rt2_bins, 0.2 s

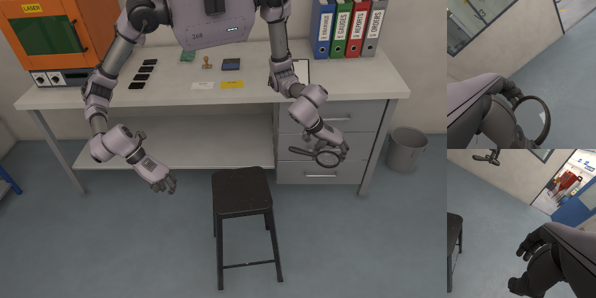R 378 -292 1011, 0 0 -100, 66 75 0, 38, tips 15 20 124, 23 73 126, 5 74 126, -11 40 66, -27 38 60. L 413 295 987, 1 2 -100, -34 -94 -2, 76, tips 15 2 125, 24 -90 125, 5 -88 125, -12 -43 56, -28 -40 50. Base. Camera 1096 -198 1773, -73 13 -67, 25 96 -9

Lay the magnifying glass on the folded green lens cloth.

0 128 128 128 128 128 128 154 128 128 128 128 128 128 128 128 128 128 128 128 128 128 128 127 118 149 128 129 132 93 128 128 128 128 128 128 128 128 128 128 128 128 128 128 128 128 128 128
